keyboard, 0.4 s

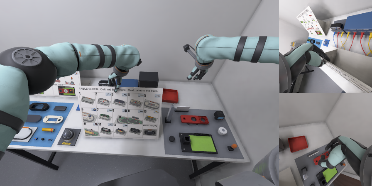R 258 395 449, -33 94 1, 87 30 39, 11, tips 15 22 90, 15 56 92, 6 36 62. L -103 430 414, 10 97 -24, 87 -20 -44, 0, tips -1 -44 99, 16 -40 102, 4 -51 107. Base. Head -14 46. Camera 1486, 0 74 67, 100 -1 0

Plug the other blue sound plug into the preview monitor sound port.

R> x1 L> z62 thumb 5 37 1 index 1 -23 0 middle 0 -21 0
